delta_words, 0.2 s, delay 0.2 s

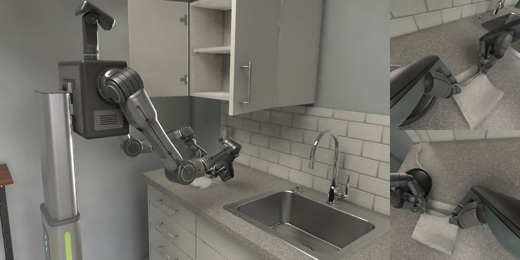R 102 574 1593, -69 69 23, 68 51 53, 0, tips 18 46 150, 20 62 150, 8 52 78, -12 50 69, -26 49 62. L 35 575 1688, -8 80 -59, -92 -29 -27, 0, tips 18 -47 149, 20 -63 150, 7 -52 80, -12 -49 71, -26 -48 65. Camera 1530, 0 20 98, 100 0 0

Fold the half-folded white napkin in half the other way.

R right 10 down 11 away 8 tipnear 3 tipright 2t501515495i502487495m500501498r500501498l500500499 L right 10 down 11 away 7 tipaway 5 cw 4 tipright 1t500485496i501513496m500499496r500499497l500498497
